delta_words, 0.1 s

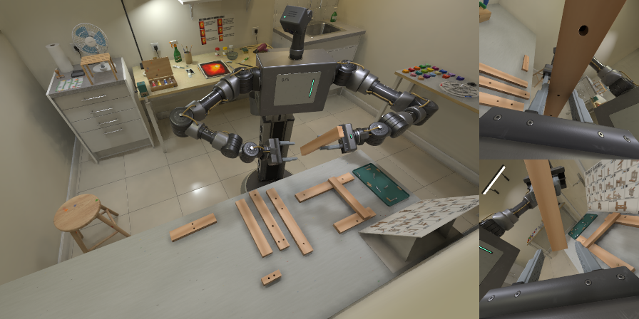R 226 683 695, 96 19 22, 10 51 -85, 60. L 325 603 662, -98 19 0, -10 -51 86, 39. Base. Camera 975, -1 73 69, 100 2 0

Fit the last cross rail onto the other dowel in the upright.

R right 1 down 1 L right 0 close 10 B500500500
